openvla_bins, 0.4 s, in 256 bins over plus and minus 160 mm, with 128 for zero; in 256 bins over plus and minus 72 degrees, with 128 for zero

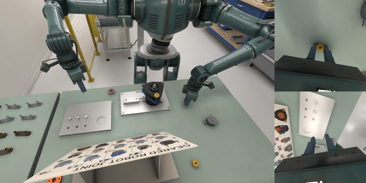R -251 -21 566, 1 66 75, -56 -62 55, 33. L 287 56 724, 2 65 76, -28 74 -62, 25. Base. Camera 605, -1 -65 -76

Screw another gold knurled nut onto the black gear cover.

128 128 128 128 128 128 77 119 104 102 128 125 125 34 128 128 128
